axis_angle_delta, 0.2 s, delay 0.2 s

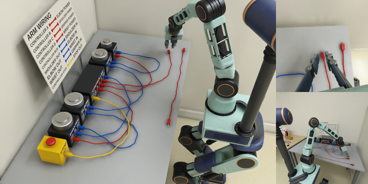R 348 -410 67, 14 -47 -87, -96 -28 0, 25. Base. Camera 188 1059 1055, 17 -71 -68, -97 -24 0

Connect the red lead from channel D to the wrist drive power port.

position: 0.3 -0.5 -3.1; rotation: -0.19 0.01 0.98 1.1
